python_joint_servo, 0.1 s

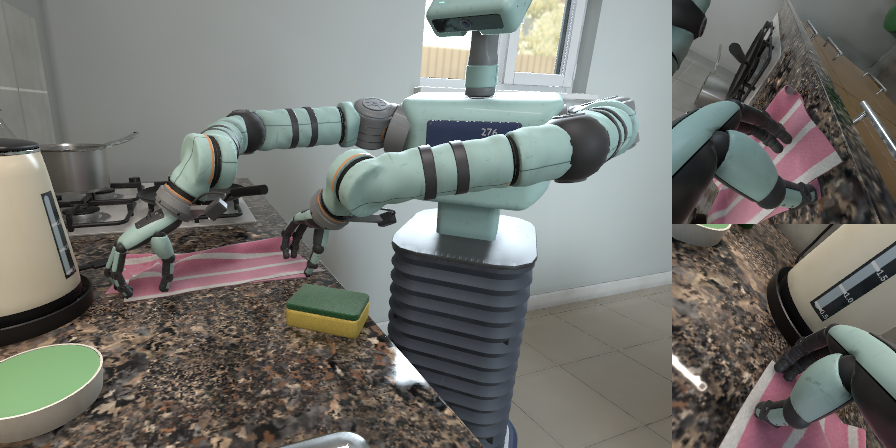R joints 76 63 -66 81 77 -92 108, 641 -366 14, 1 -1 -100, 75 -66 1, 33, tips 13 16 105, 17 62 105, 3 63 105. L joints 98 10 -84 59 -58 55 89, 458 -216 19, 6 -26 -96, 49 85 -20, 45, tips 12 -10 105, 18 -68 105, 3 -68 106. Torso joints 221. Camera 1005 99 266, -87 -40 -28, -42 91 2
right.servo_j([1.320, 1.107, -1.151, 1.410, 1.351, -1.598, 1.885])
right.gripper.move(0.033)
right.move_thumb(0.013, 0.016, 0.105)
right.move_index(0.017, 0.062, 0.105)
right.move_middle(0.003, 0.063, 0.105)
left.servo_j([1.717, 0.178, -1.461, 1.025, -1.014, 0.960, 1.562])
left.gripper.move(0.045)
left.move_thumb(0.012, -0.010, 0.105)
left.move_index(0.018, -0.068, 0.105)
left.move_middle(0.003, -0.068, 0.106)
torso.move(0.221)

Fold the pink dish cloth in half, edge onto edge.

right.servo_j([1.313, 1.097, -1.153, 1.398, 1.341, -1.586, 1.879])
left.servo_j([1.712, 0.168, -1.461, 1.008, -1.013, 0.965, 1.549])
left.move_middle(0.004, -0.068, 0.106)
